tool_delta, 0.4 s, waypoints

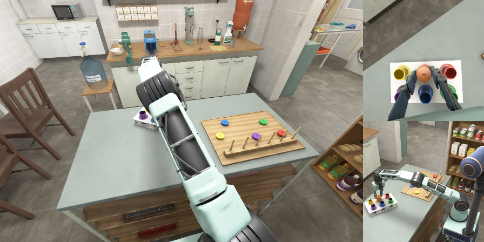R -125 537 741, 4 97 23, 99 -1 -13, 43. Base. Camera 643, 0 67 74, 100 0 0

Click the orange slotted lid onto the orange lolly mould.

R498500509501500498485 B500500500
